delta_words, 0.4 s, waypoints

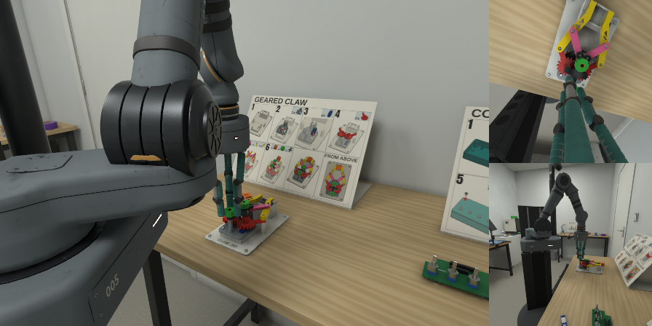R -45 312 583, 0 100 0, 88 0 47, 24. Base. Camera 399, -1 34 94, 100 4 0

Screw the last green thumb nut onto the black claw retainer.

R left 1 down 1 cw 49 close 13 B500500500
